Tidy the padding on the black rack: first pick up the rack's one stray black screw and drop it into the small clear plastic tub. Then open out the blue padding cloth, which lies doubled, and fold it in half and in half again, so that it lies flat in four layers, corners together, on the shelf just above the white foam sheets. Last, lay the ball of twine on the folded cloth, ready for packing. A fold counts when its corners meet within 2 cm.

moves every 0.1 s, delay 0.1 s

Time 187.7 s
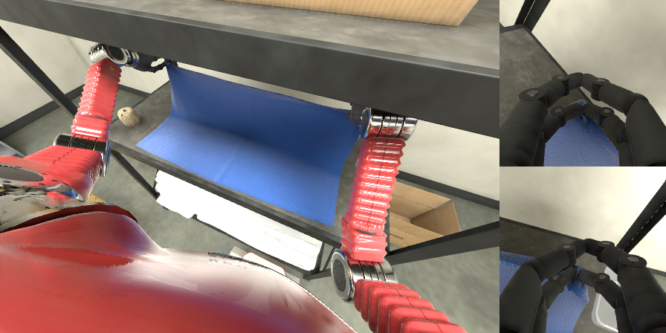C554 R586580362537545581592475472000t518498647i518506649m482502643r482486649e559611255 L406581446529541586576435505000t518504646i518495648m482493643r482508644e393582316 E525554

R484504466498500503500e503511479 L483504464497510505500
R485508465497501503500e506511478 L484506465497511506500
R486512465496501504500m500465473e499511476 L486510466497511507500
R485514465496501504500e491511475 L485512467496511507500r500463472
R485516466496501504500e488511474 L485515467496511508500
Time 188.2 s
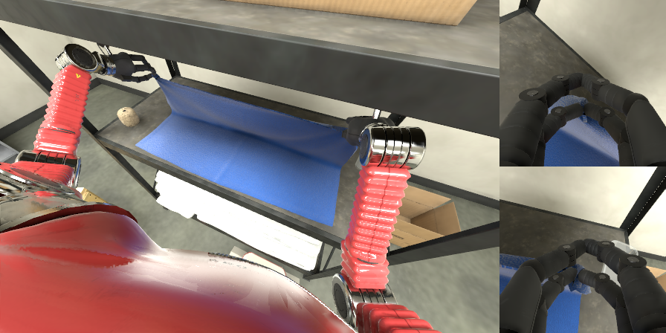C554 R578584345535551579594480472000t518498647i518506649m482502643r482486649e558617244 L398585428539548578582443494000t518504646i518495648m482494643r482508645e383582303 E525554

R486518467496502505500e487510473 L487517468495511509500r500463473
R487520469495502505500 L488519470494510509500
R488522471495502506500 L489520472494509509500
R488524471495503507500 L489523472494509509500
R489524472495503507500 L489523472493509509500
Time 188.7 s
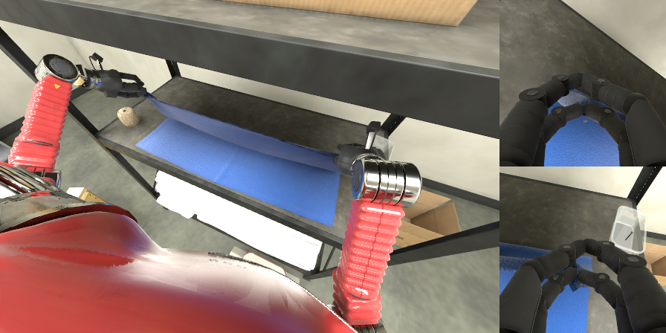C554 R571596329532560574594487470000t518498647i518506649m482501643r482486649e550621229 L391596412543561566588455484000t518504646i518495648m482494643r482509645e377582294 E525554

R489524474494503507500e488504474 L490524473493508509500
R490526475493503507500e490503475 L491525474493508509500
R491527476493501507500e490502475 L492527476493508509500
R491529477492500508500e491501474 L492529477493508510500
R492530479492500508500e493500477 L492530478494508510500
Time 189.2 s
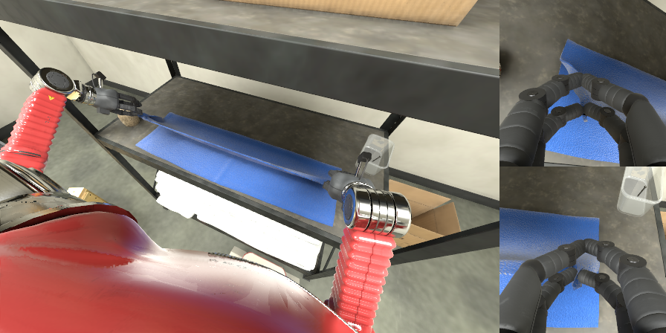C554 R565610315526571565595496468000t518498647i518506649m482501643r482486649e544623215 L386610399541575552591467477000t518504646i518495648m482494643r482509645e374581288 E525554

R493530481492499508500e495500479 L493530479494507509500
R493527483492498507500e497500483 L494527482495506508500
R495522486493498505500 L495522485496505507500
R497513491496499503500 L498512491497503505500
L499503497
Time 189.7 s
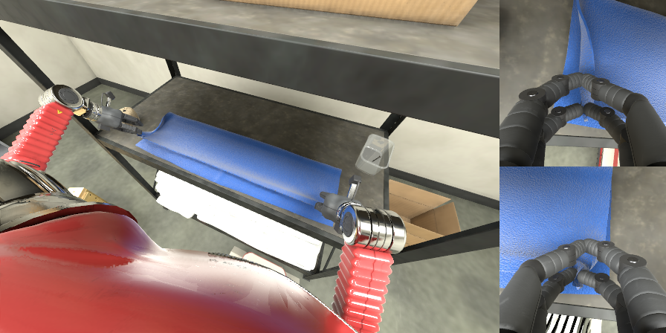C554 R561625307515582556595503469000t518498647i518506649m482501643r482486649e542623207 L383625390534584541593477470000t518504646i518495648m482494643r482509645e373582284 E525554

hold
hold
hold
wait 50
R500502498499501500500 L499502498500501502500
R499505496498501501500 L499505496499502503500
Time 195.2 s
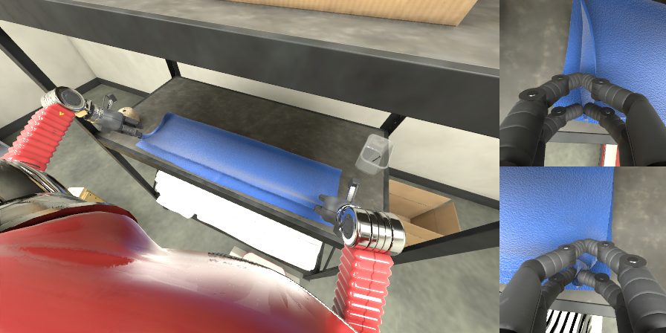C554 R561625306515582555595503469000t518498647i518506649m482501643r482486649e542623206 L383625389533585540593478469000t518504646i518495648m482494643r482509645e373581284 E525554

R499507496498501501500 L499507495499502504500
R499506496498501501500 L498507495499502504500
R500506496498501501500m500466474 L498507496499502504500
R500506497498502500500 L499506497499502504500
R500506498498502500500 L500506498499502504500
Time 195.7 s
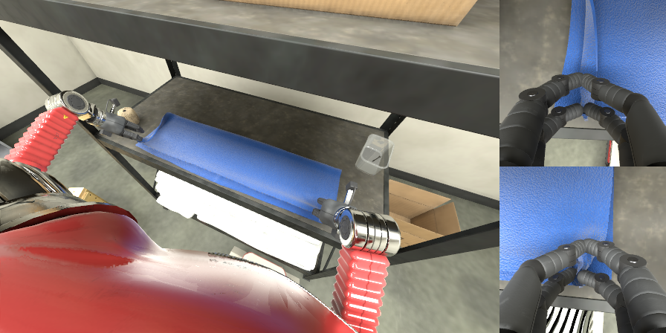C554 R560630304514584552594504467000t518498647i518506649m482501643r482486649e541622205 L382630387529588538593484467000t518504646i518495648m482494643r482509645e372581283 E525554

R500506499498501501500 L500506499500502503500e502503501
R501507500498501501500 L500506500500502503500
R501506501498501500500 L501506500500502503500
R500506501498502500500 L501506501500502504500
R500506501498502501500 L501506501500502504500
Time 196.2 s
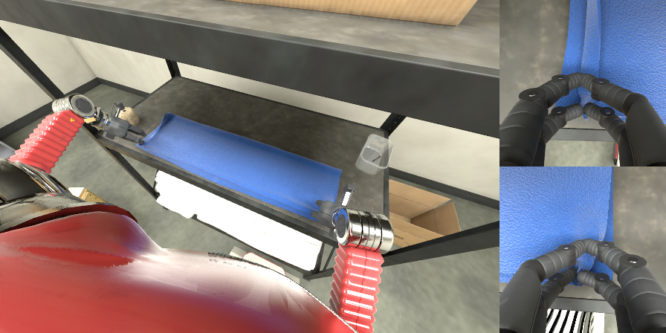C554 R561633304515586548593504465000t518498647i518506649m482501643r482486649e540622205 L382634387525590536593488464000t518504646i518495648m482494643r482508645e373582284 E525554

hold
R500501500499500500500
R500500500 L499501500
hold
hold
